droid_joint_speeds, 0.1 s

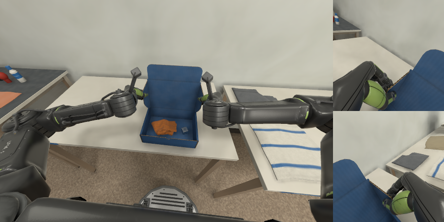R joints 93 39 -99 130 -150 100 -12, 505 -122 1006, 67 38 -64, 50 -87 0, 0, tips 16 40 124, 17 54 126, 5 52 124, -12 49 121, -27 50 109. L joints 68 47 -71 131 20 -97 145, 516 158 1005, 65 -42 -64, -54 -84 0, 0, tips 17 -30 123, 22 -47 125, 5 -44 124, -12 -46 120, -27 -87 110. Torso joints 388. Base. Head 5 48. Camera 101 7 1355, 66 6 -75, 9 -100 0

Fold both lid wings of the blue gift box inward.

[0.00, 0.00, 0.00, 0.00, 0.00, 0.00, 0.00, 1.00, 0.000, 0.000, 0.000, 0.000, 0.000, 0.000, 0.000, 0.000, 0.000, 0.000, 0.000, 0.000, 0.000, 0.000, 0.000, 0.00, 0.00, 0.00, 0.00, 0.00, 0.00, 0.00, 0.78, -0.009, 0.031, 0.006, 0.001, 0.013, 0.003, 0.000, -0.012, -0.008, 0.000, 0.000, 0.000, 0.000, 0.000, 0.000, 0.000, 0.000, 0.000, 0.00, 0.00, 0.00]
